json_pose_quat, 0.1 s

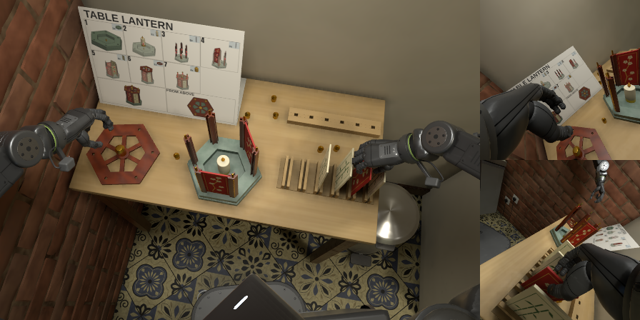R 423 -308 166, 0 1 -100, 19 98 1, 24, tips 13 21 105, 18 58 105, 3 57 106, -10 58 103, -23 59 92. L 532 298 260, 3 -27 -96, -88 45 -15, 30, tips 12 -18 105, 20 -60 105, 6 -61 105, -8 -34 55, -18 -33 50. Base. Camera 151 25 1063, 34 -3 -94, -9 -100 0
{"right": {"position": [0.423, -0.308, 0.166], "rotation": [0.001, -0.094, -0.996, -0.003], "gripper": 0.024, "thumb": [0.013, 0.021, 0.105], "index": [0.018, 0.058, 0.105], "middle": [0.003, 0.057, 0.106], "ring": [-0.010, 0.058, 0.103], "little": [-0.023, 0.059, 0.092]}, "left": {"position": [0.532, 0.298, 0.260], "rotation": [0.058, 0.510, -0.849, 0.126], "gripper": 0.030, "thumb": [0.012, -0.018, 0.105], "index": [0.020, -0.060, 0.105], "middle": [0.006, -0.061, 0.105], "ring": [-0.008, -0.034, 0.055], "little": [-0.018, -0.033, 0.050]}, "base": [0.000, 0.000, 0.000]}

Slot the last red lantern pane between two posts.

{"right": {"position": [0.423, -0.308, 0.152], "rotation": [0.000, -0.095, -0.995, -0.002], "gripper": 0.025, "thumb": [0.013, 0.020, 0.105], "middle": [0.004, 0.058, 0.106]}, "left": {"gripper": 0.029, "thumb": [0.012, -0.019, 0.105], "ring": [-0.008, -0.033, 0.055]}}
